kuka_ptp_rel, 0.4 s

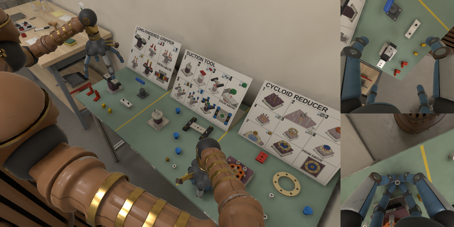R joints 69 91 -126 123 69 -60 28, 485 -365 21, 0 0 -100, 85 52 0, 17, tips 0 -18 179, 18 0 179, 0 19 179, -17 0 179. L joints -89 -61 99 133 73 -115 126, 449 446 214, 0 0 -100, 0 -100 0, 195, tips 0 110 179, 110 0 179, 0 -110 179, -110 0 179. Torso joints 424. Base. Camera 184 -621 900, 37 57 -73, 81 -59 -6

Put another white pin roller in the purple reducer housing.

R: GRIP(0.0)
R: SET_thumb({thumb_x 0.0, thumb_y 2.8, thumb_z -1.6})
R: SET_index({index_x -4.7, index_y 0.0, index_z -2.5})
R: SET_middle({middle_x 0.0, middle_y -5.1, middle_z -2.4})
R: SET_ring({ring_x 5.4, ring_y 0.0, ring_z -2.5})
